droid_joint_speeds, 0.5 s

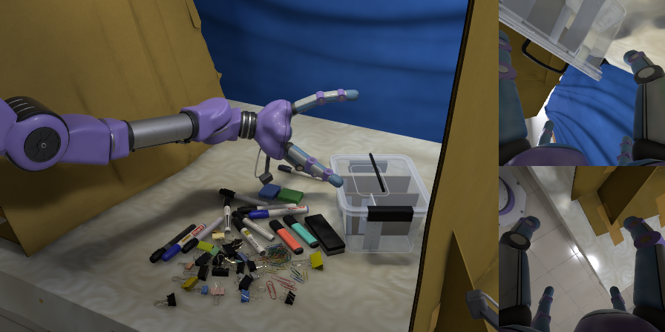R joints 0 57 104 94 -96 94, 537 -473 143, 26 17 -95, 59 -81 2, 195, tips 0 -110 179, 109 0 179, 0 109 179, -109 0 179. L joints 43 2 36 101 -47 -94, 909 118 169, 77 -62 -17, 0 27 -96, 195, tips 0 109 179, 146 0 158, 0 -110 179, -146 0 158. Camera 57 -548 708, 58 64 -50, 74 -67 0

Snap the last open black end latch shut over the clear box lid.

[0.00, 0.00, 0.00, 0.00, 0.00, 0.00, 0.00, 0.000, 0.000, 0.000, 0.000, 0.000, 0.000, 0.000, 0.000, 0.000, 0.000, 0.000, 0.000, 0.18, -0.06, -0.35, 0.21, 0.07, -0.34, 0.00, 0.000, 0.000, 0.000, 0.000, 0.000, 0.000, 0.000, 0.000, 0.000, 0.000, 0.000, 0.000]
